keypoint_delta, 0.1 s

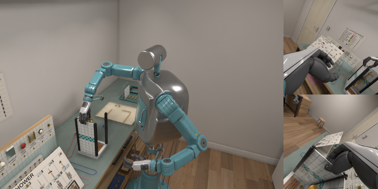R -332 823 1161, 0 100 -6, -32 -6 -95, 11, tips 15 34 124, 22 60 126, 4 60 126. L -21 844 866, -59 26 77, 79 0 61, 31, tips 15 -23 125, 21 -70 125, 4 -70 125. Base. Camera 1125, 3 46 89, 100 -6 0

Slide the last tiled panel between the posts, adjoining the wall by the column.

R500491500502500505499499497t500499500i500501500m500500500 L500500500496500497504500503t500500500m500500500 B500500500
